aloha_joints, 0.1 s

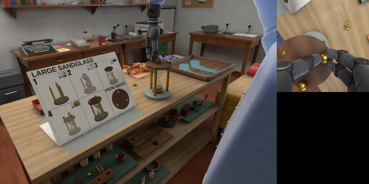R joints 149 29 -136 112 -61 41 -161, 682 -193 215, 0 0 -100, 82 -58 0, 9, tips 0 -15 175, 15 16 177, -15 15 177. Torso joints 439. Base. Camera 24 578 493, 63 -64 -44, -71 -70 -1
[2.600, 0.500, -2.378, 1.959, -1.058, 0.723, -2.818, 0.06, 0.000, -0.015, 0.175, 0.015, 0.016, 0.177, -0.015, 0.015, 0.177, 0.439, 0.000, 0.000, 0.000]

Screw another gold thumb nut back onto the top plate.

[2.549, 0.535, -2.296, 1.952, -1.147, 0.692, -2.661, 0.00, 0.000, 0.006, 0.164, 0.015, -0.001, 0.170, -0.015, -0.004, 0.169, 0.439, 0.000, 0.000, 0.000]
